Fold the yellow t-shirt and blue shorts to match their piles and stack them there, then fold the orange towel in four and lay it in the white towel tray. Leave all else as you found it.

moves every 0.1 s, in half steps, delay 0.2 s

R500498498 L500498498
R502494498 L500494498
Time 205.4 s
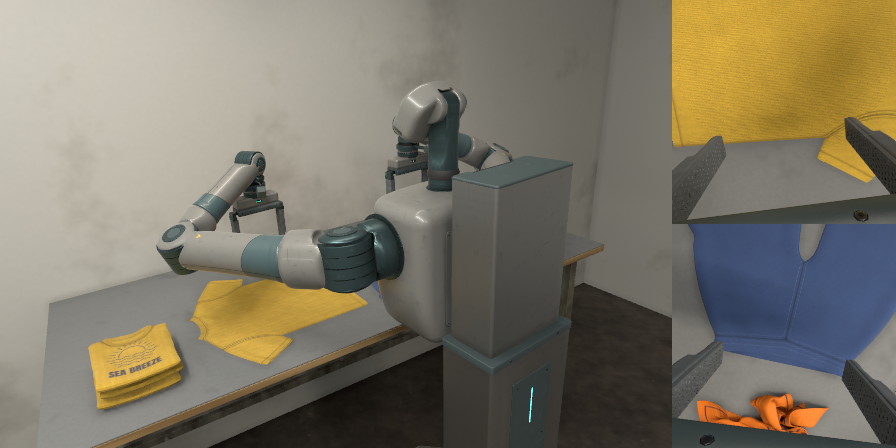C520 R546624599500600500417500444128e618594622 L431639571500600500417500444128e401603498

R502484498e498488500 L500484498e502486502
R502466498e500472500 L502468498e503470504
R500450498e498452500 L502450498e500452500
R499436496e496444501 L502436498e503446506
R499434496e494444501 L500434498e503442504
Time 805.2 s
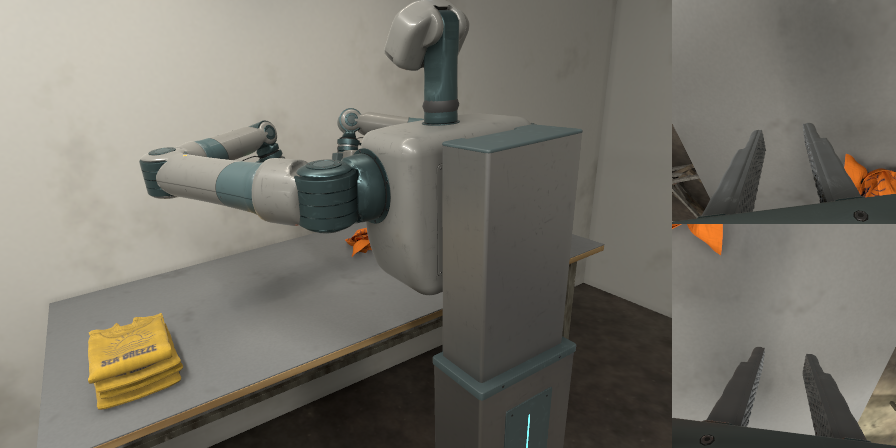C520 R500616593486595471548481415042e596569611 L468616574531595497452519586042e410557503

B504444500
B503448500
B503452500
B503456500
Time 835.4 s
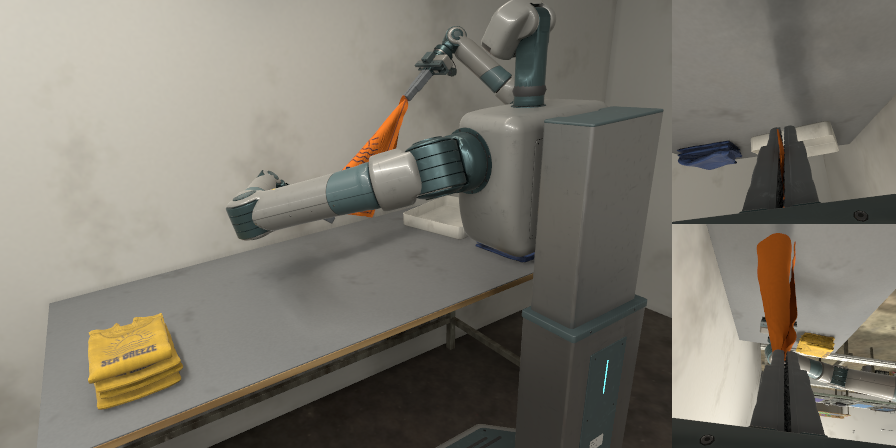C520 R552545650433564462549500413002e653557640 L481631613568562539451500587003e443584501

R508556515 L446456475497500506500
R506556511503500495500 L446454475497500506500
R503558510 L448452475495500507500
R501558510 L453452478495500507500
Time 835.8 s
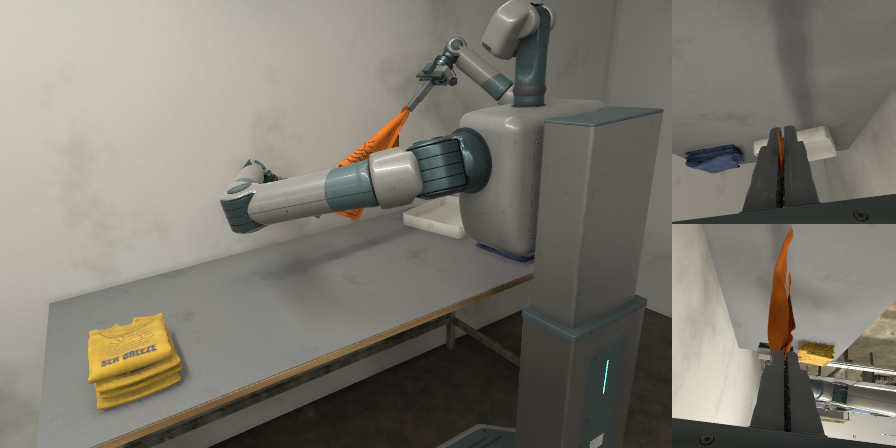C520 R554554653434566463549500413002e655562640 L471624608565566537451500587003e441579498

R501560510502500498500 L455450480497500506500e495464505
R499558508502500498500e502522500 L457450482497500506500
R497558506501500496500 L459450481497500506500
R497554505 L463450483497500506500
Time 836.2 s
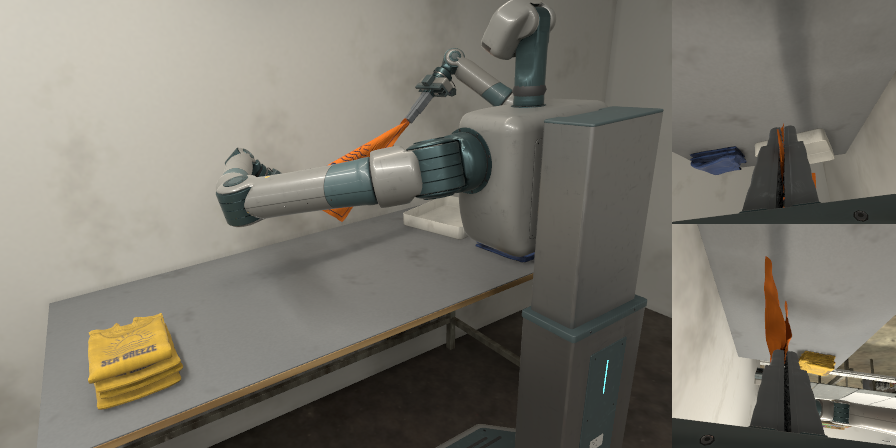C520 R554564655435567464549500413002e656567640 L463617605563569536451500587003e440574497

R494554503504500497500 L468452484497500506500
R492554503504500497500 L470454488497500506500
R490550501 L474456489497500505500
R490548499502498498500 L477458491497500505500
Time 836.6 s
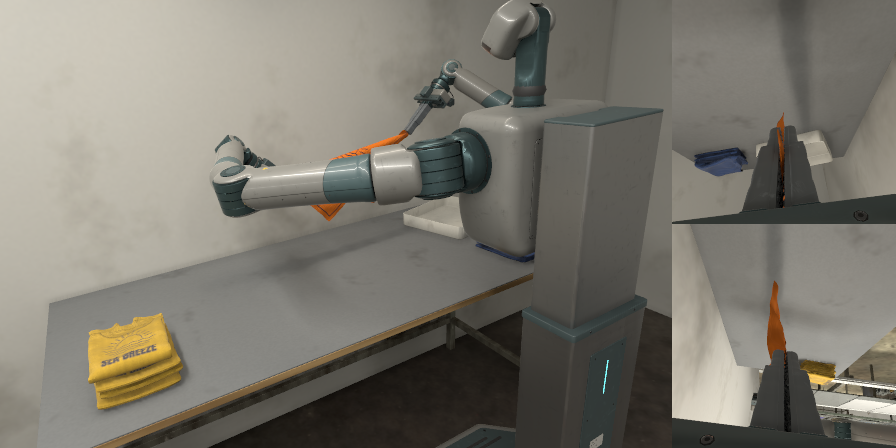C520 R552574656436568464549500413002e657571639 L456609602560572534450500587003e439568497

R490546499502500498500 L479460491497500505500
R490542499 L481462491497500505500
R492540499502500498500 L483464490499500504500
R492536499 L487466492499500504500
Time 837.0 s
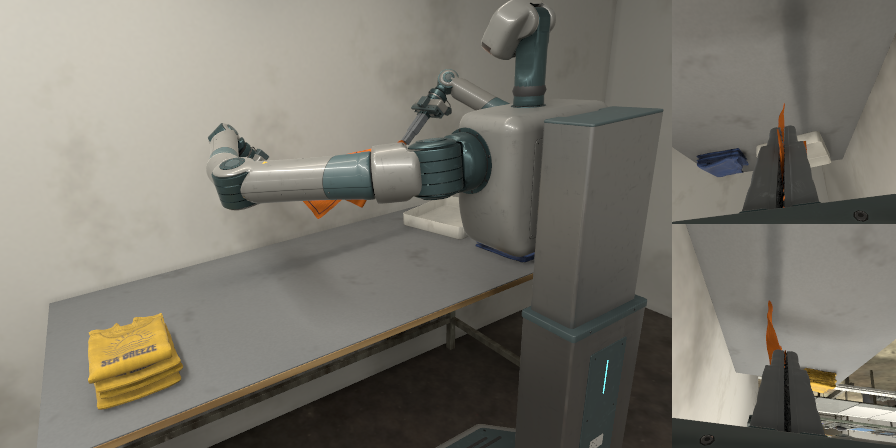C520 R550583656438570465549500413002e656575639 L452602601558575533450500587003e439565498

R494532499502500498500 L489470493499500504500
R496522499 L493480495
hold
L500494498
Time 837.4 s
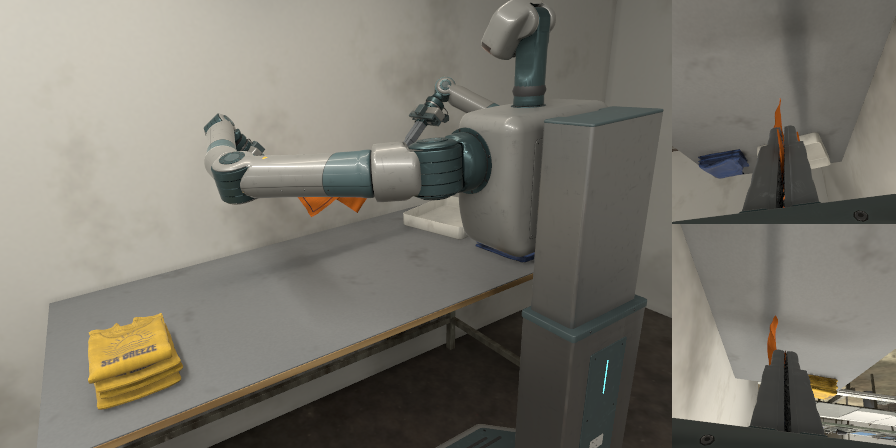C520 R548589656438571465549500413002e655578639 L449597600556577532450500587003e439562499

hold
hold
hold
hold
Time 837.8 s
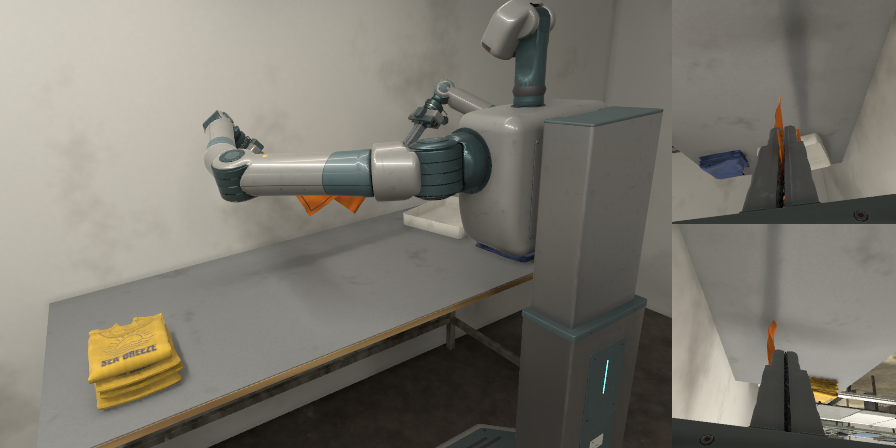C520 R548590656438571465549500413002e655578639 L449596600556577532450500587003e439562499

hold
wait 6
R502508498 L502508498
R502520498 L502520498
R504534497500500498500 L502532498
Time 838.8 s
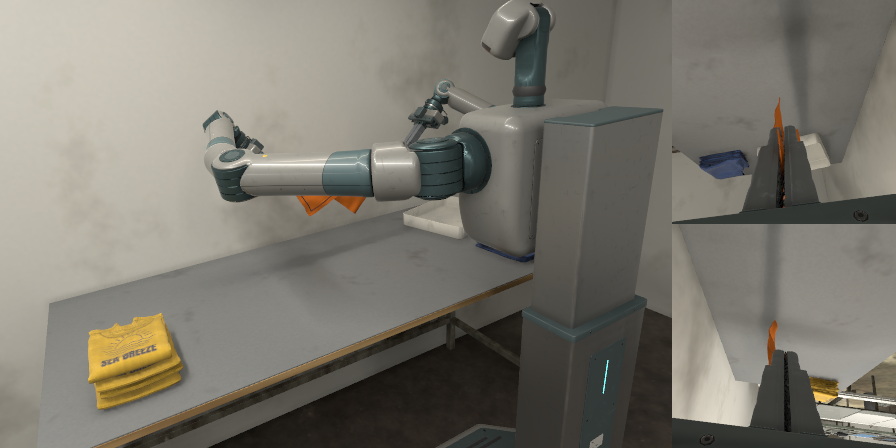C520 R548590656438571465549500413002e655578639 L449596600556577532450500587003e439562499

R504540497 L503538495500500502500e500512498
R505546495502500498500 L503544494
R507550493 L505548491
R507554491502500498500e507522495 L507552489498500502500
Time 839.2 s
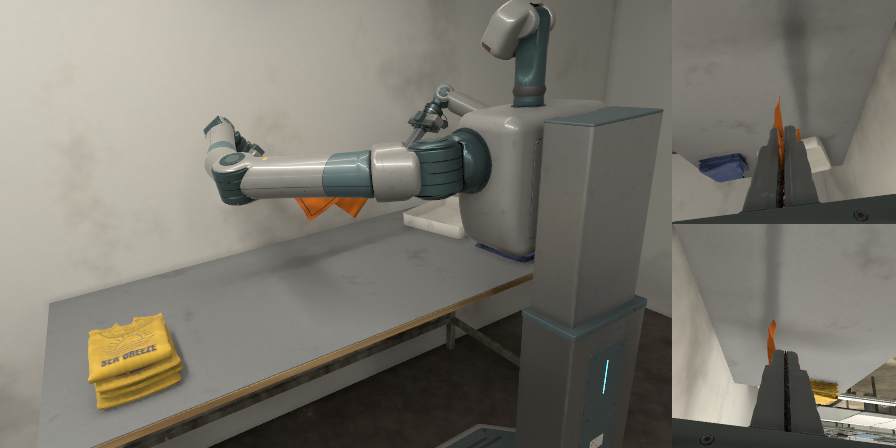C520 R548595656439571465549500413002e656582638 L449602600555577532451500587003e439564498

R507558489502500498500 L507558489
R509562489 L507562489
R510566486502500498500 L508564487498500502500
R510568484502500498500 L510566484
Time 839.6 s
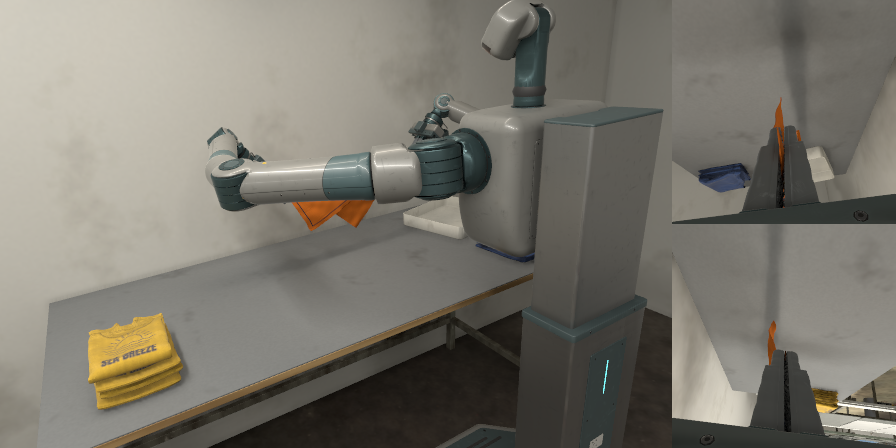C520 R549605655440572466549500413002e659586637 L449612598554578531451500587003e439568496

R511568480501500496500 L511568480499500504500
R515570474 L515570474e499526478
R520572467503500495500 L518570469499500504500e498524474
R525572462 L521570461e498524468
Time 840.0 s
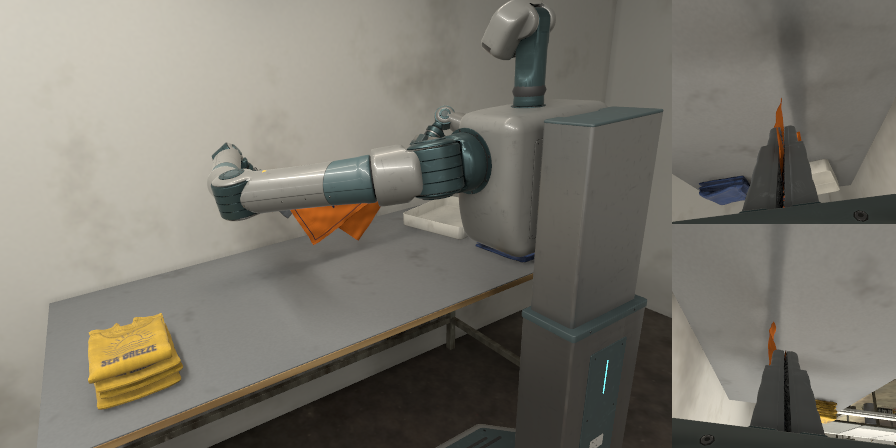C520 R550617652441573466549500413002e662592634 L451623596553579530451500587003e439573493

R528570456503498495500 L524570456499500504500
R530570451 L525568450
R529568450501498496500 L529566450499500504500
R529562450501500496500 L529562448
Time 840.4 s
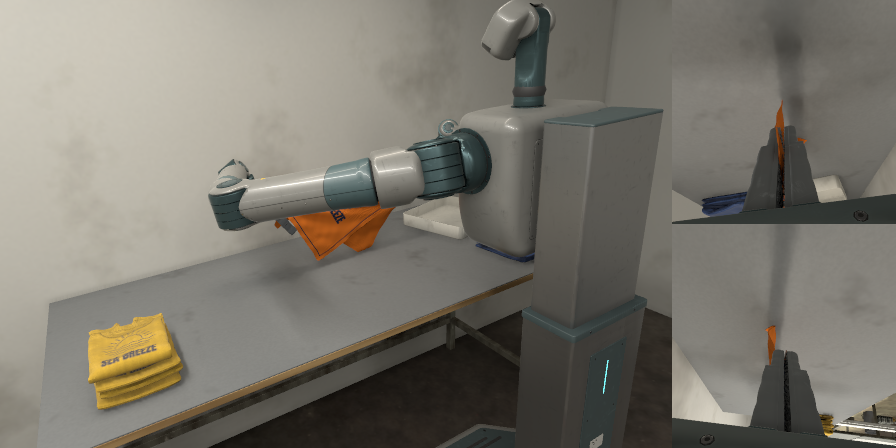C520 R554629646442575468549500413002e668598631 L454636590551581529451500587003e438577485

R531558449503500495500 L529558448497500505500
R531554447503500495500 L529552448497500505500
R533550447503500494500e534514483 L531548447497500505500
R531546447e532508485 L531544445497500505500
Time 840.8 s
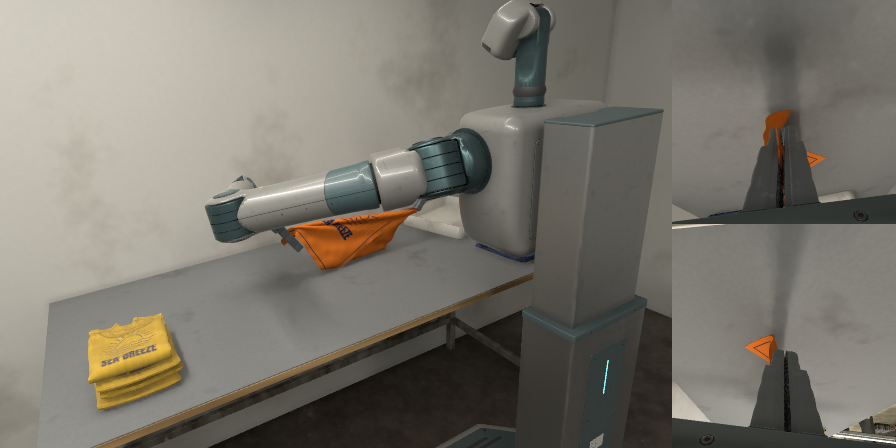C520 R558640638444577469549500413002e675603627 L459647581549582528450500587003e438580477

R531542447501498496500e530510484 L529542446
R529538450501498496500 L527538446499500504500
R529536450503498495500 L527534448499500504500
R528532452503500495500 L525530450497500505500
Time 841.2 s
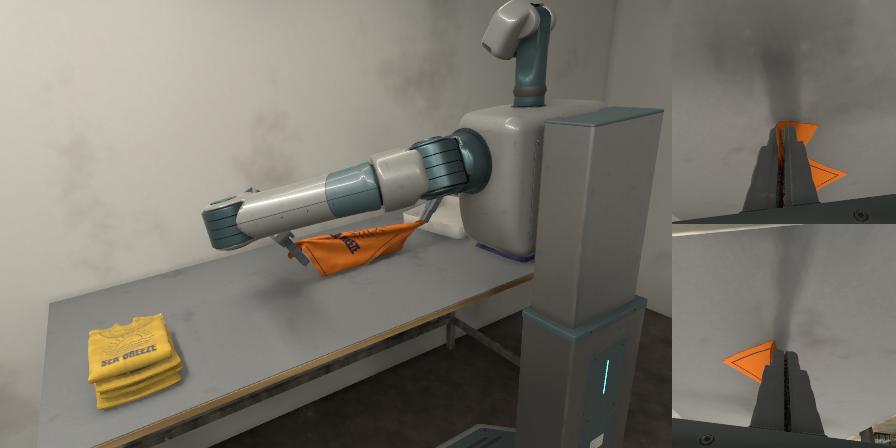C520 R563648629447579470549500413002e681605625 L464655573547584527450500587003e439581470

R528528454 L526526452
R526524456501500496500 L524524456498500502500
R523520461 L523520459498500502500
R519516465 L519516465
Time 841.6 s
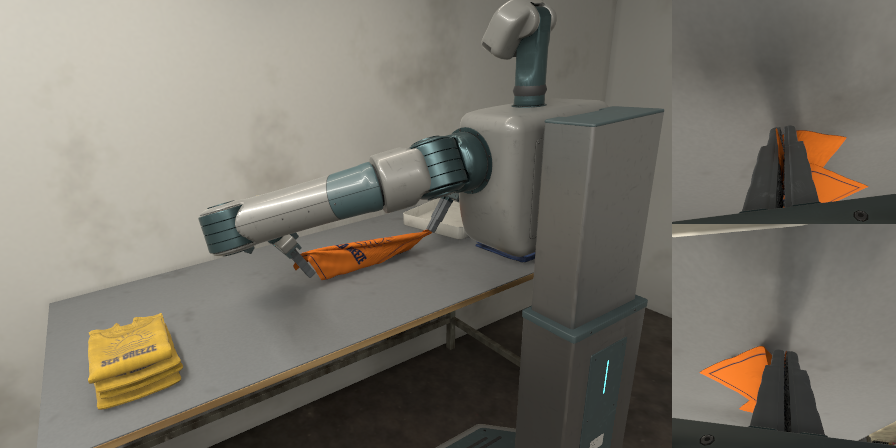C520 R568653621448581471549500413002e686607622 L468660564545586526450500587003e439581464

R518514471502500498500 L518512469498502502500
R513510480 L511506480e499492492
hold
L503498495500500500500
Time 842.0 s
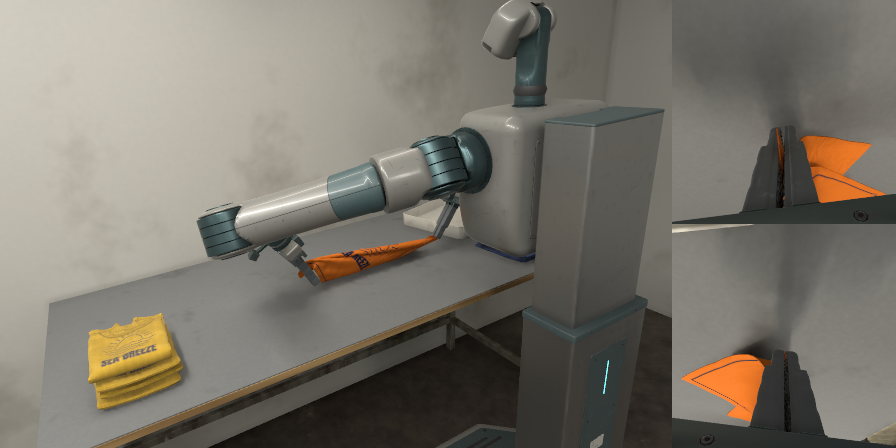C520 R571657616450582472549500413002e689608620 L471663559544586525450500587003e439580460

hold
hold
hold
hold
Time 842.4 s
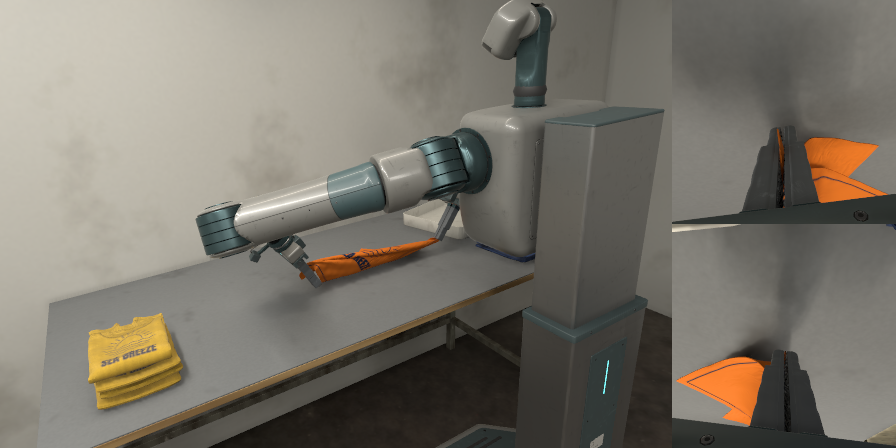C520 R571657615450582472549500413002e689608620 L471663558543587525451500587003e439579460

hold
R500498500
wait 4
L502498498500500500517
hold
hold
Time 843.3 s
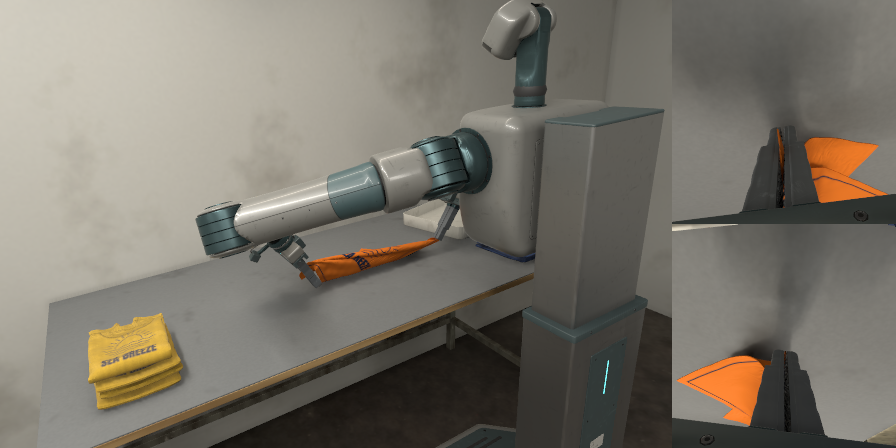C520 R571657615450582472549500413002e689608620 L471663558543587525451500587008e439579460

L502498500
L500496500500500500518
hold
L497492496
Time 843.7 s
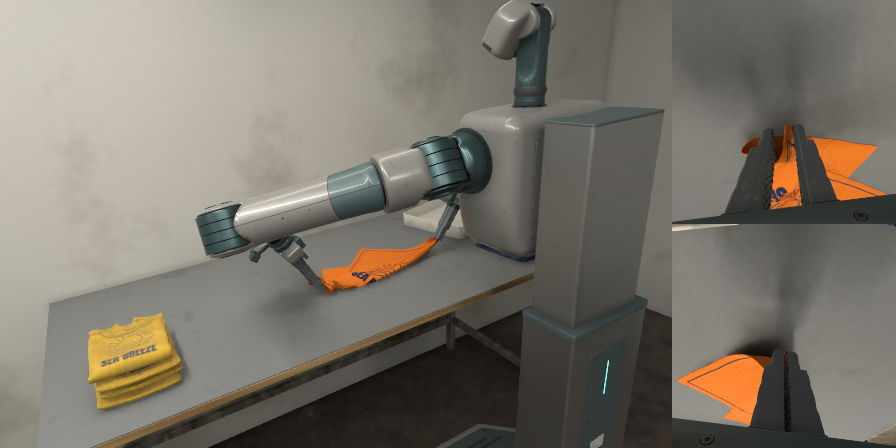C520 R571657615450582472549500413002e689608620 L471663558544587525451500587038e439579460

L493484493
L486472488500500500503
L482464484
L479458483
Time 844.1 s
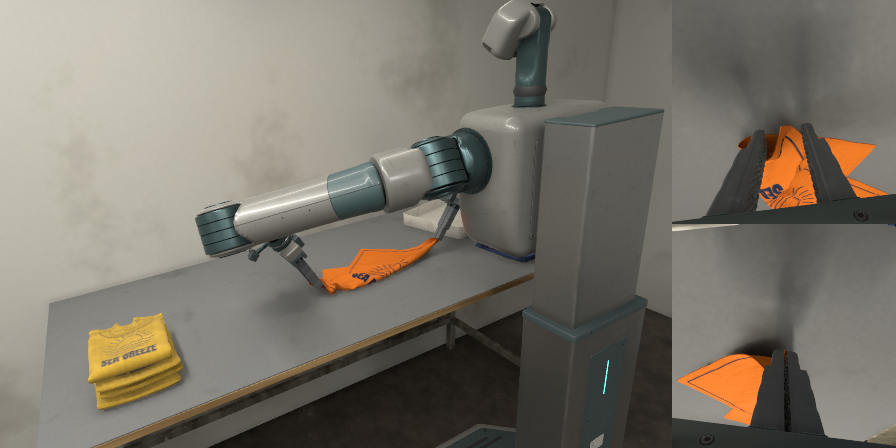C520 R571657615450582472549500413002e689608620 L470661557544587525451500587041e439578459

L480456487
L483456490500500502503
L487458496499500504500
L494460503497500506500
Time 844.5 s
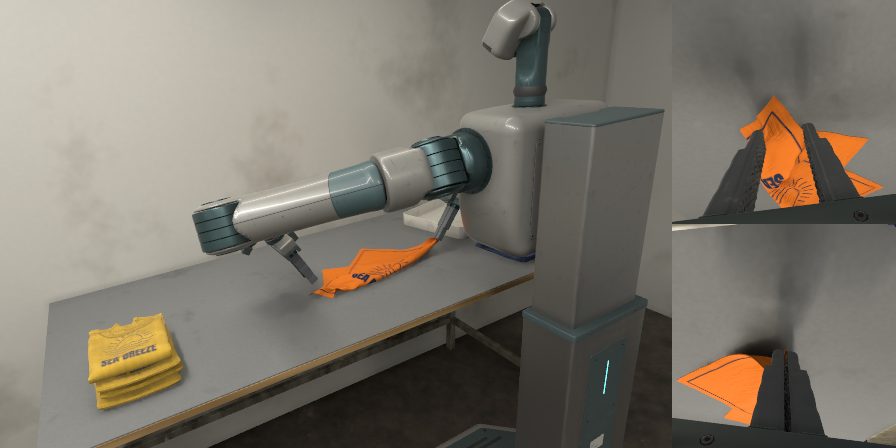C520 R571657615450582472549500413002e689608620 L466655555543587525450500587044e439575455

L502460516495500509500
L510462529493500511500
L518462546492500515500
L526464559490500516500
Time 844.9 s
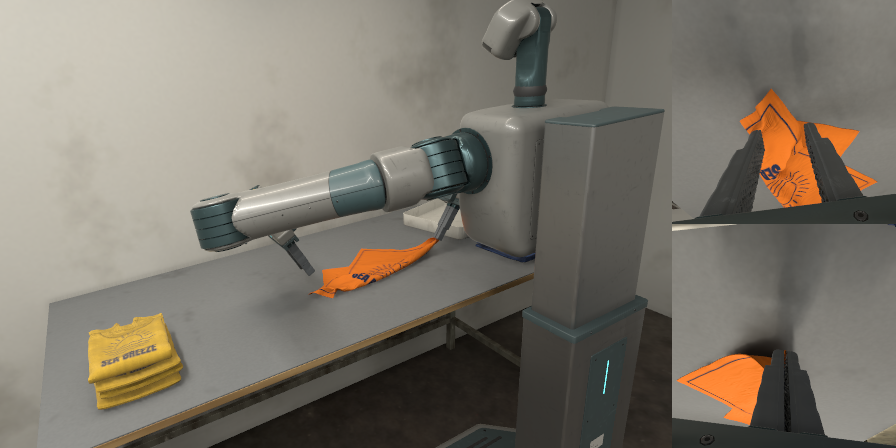C520 R571657615450582472549500413002e689608620 L465648557539589523450500587044e439574457

L532466572490500517500
L538468582490500517500e496494616
L540474587490500517500e501492625
L542480587490500517500e508494628
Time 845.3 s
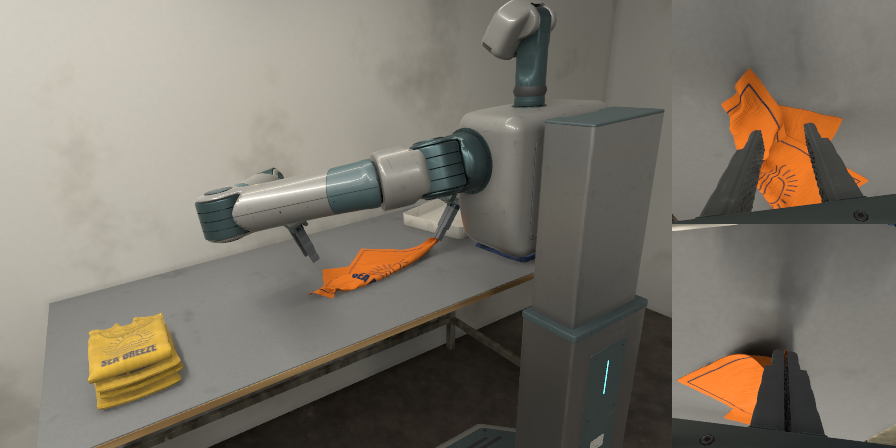C520 R571657615450582472549500413002e689608620 L470643568531593518450500587044e437574472

L542488585492500517500
L542494583494500515500
L544498585493500511500
L545504589493500509500
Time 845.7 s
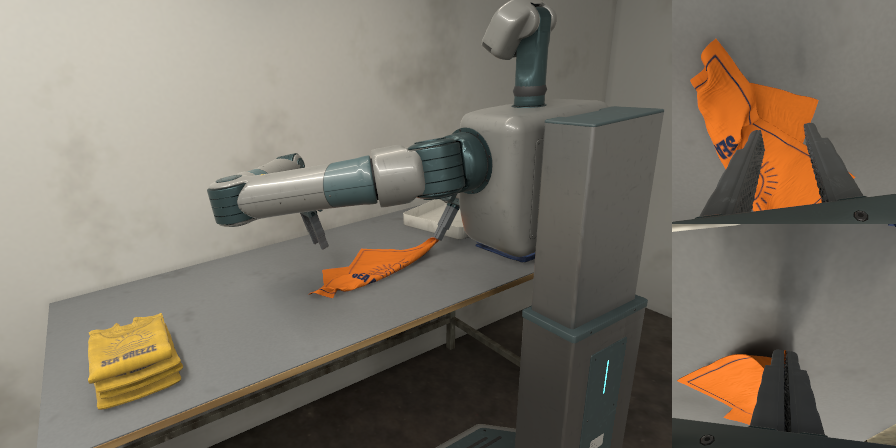C520 R571657615450582472549500413002e689608620 L477641583522597512451500587044e439573492

L547508592495500509500
L547510594495500509500
L549512592495500509500
L547514590495500509500
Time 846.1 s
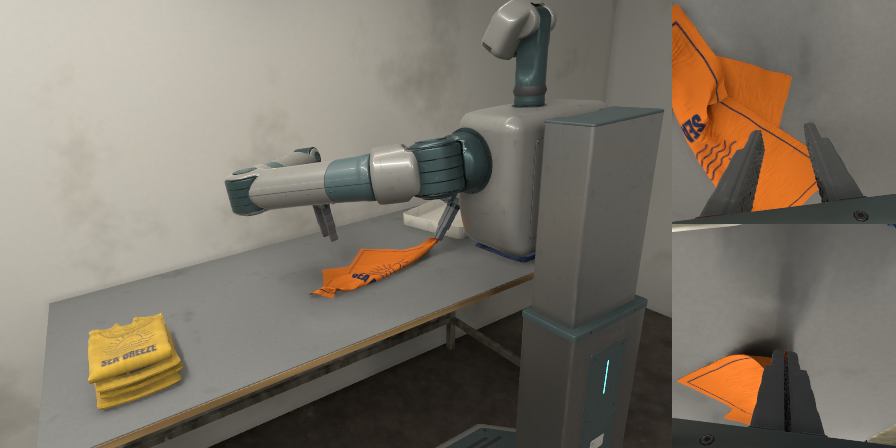C520 R571657615450582472549500413002e689608620 L484642599517598508451501587044e444574512

L544516587495500509500e560500611
L544516583495500509500
L542516573495500509500
L541518565497500508500
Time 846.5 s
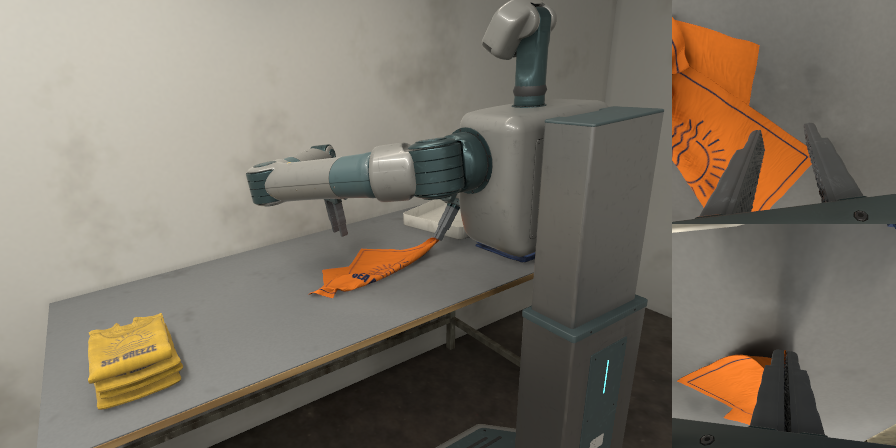C520 R571657615450582472549500413002e689608620 L491645614513599504451503587044e454574531

L538518553497500508500
L535520546497500508500
L533522536497500508500
L532524526497500506500
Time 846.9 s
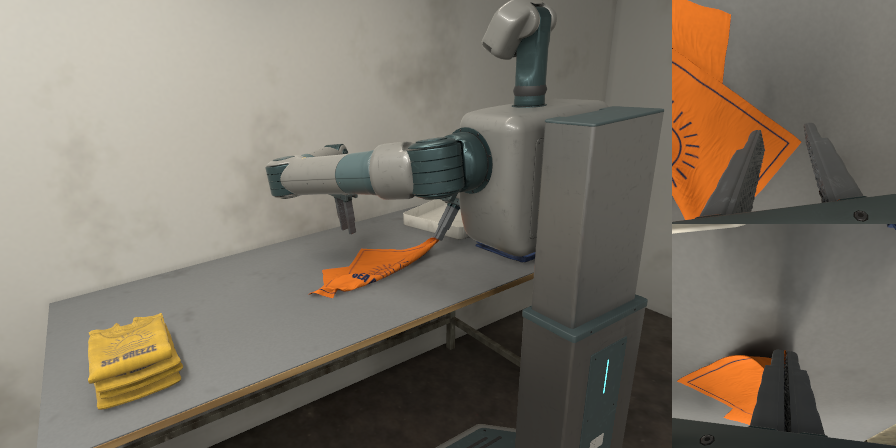C520 R571657615450582472549500413002e689608620 L498648624508600501451503587044e463575543

L529532520497500506500
L524538515
L520546511499500504500
L517550508499500504500
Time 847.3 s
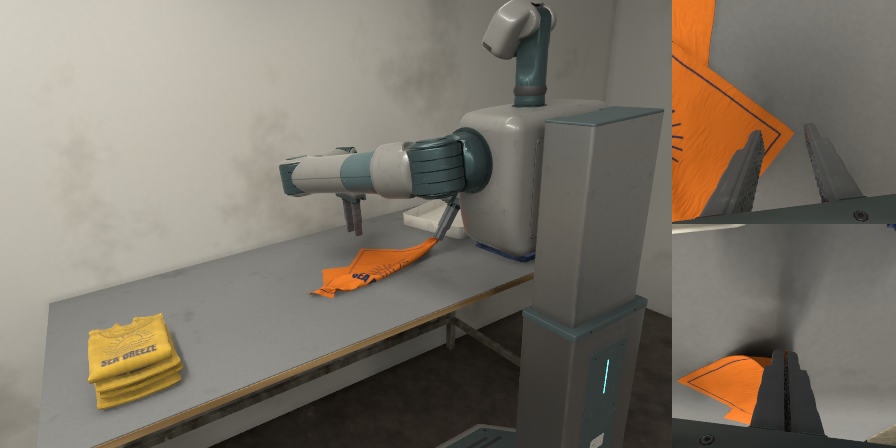C520 R571657615450582472549500413002e689608620 L503654629505600499451503587044e470578550

L515552506e529524522
L515550504498500502500
L510544503498500502500
R500498498 L510538501
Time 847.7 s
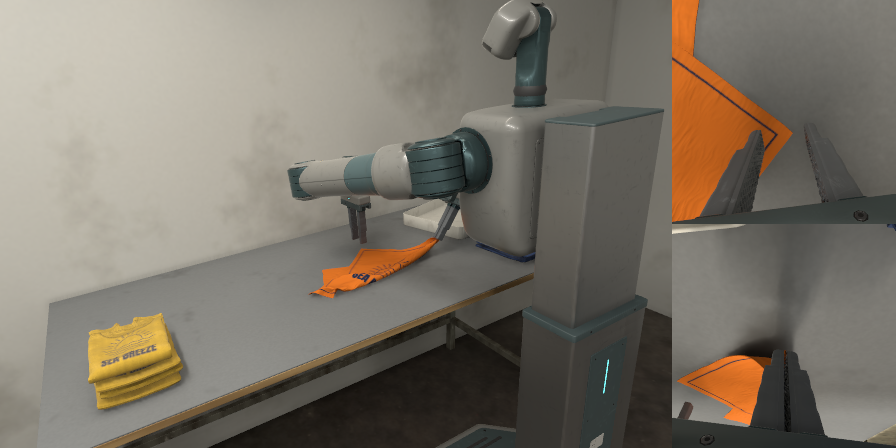C520 R571657615450582472549500413002e689608620 L505662630503600498450503587044e474582553

L506524499500500502500
L502512498
hold
hold
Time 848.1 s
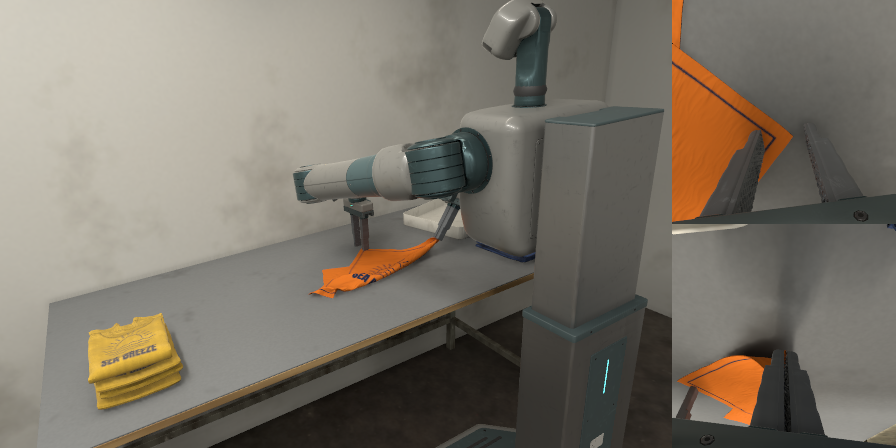C520 R571657615450582472549500413002e689608620 L507668631502600497451503587044e476584554

hold
L501502496
L501506494
L501508494
L501508496
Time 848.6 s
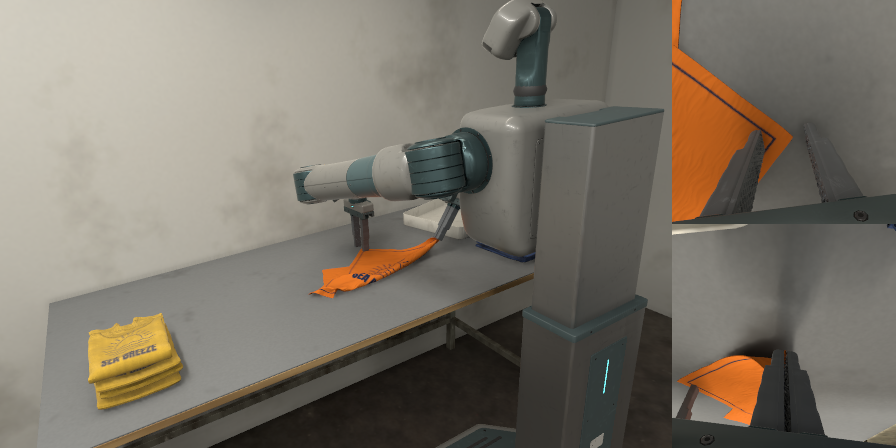C520 R571657615450582472549500413002e689608620 L507668631502600497451503587044e476585554

hold
hold
hold
hold
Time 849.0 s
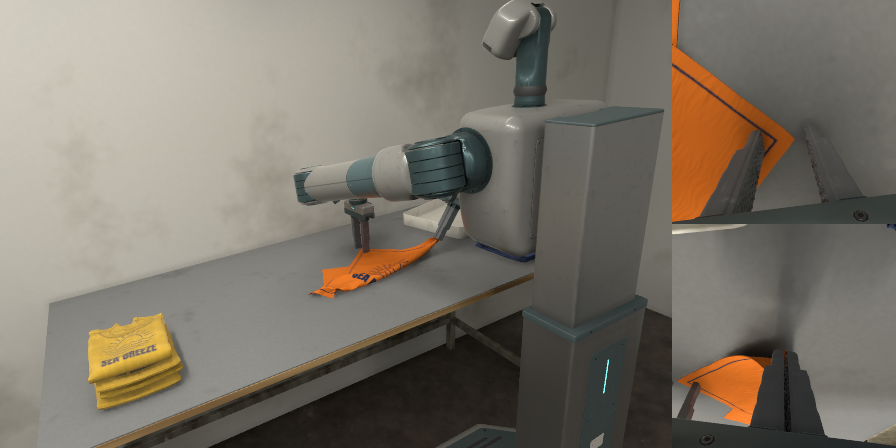C520 R571657615450582472549500413002e689608620 L507669630502600497451503587044e476585554

L501500496500500500495
L503500494500500500489
L505500491
L503500490500500500494
L505500489
L503500490500500500495
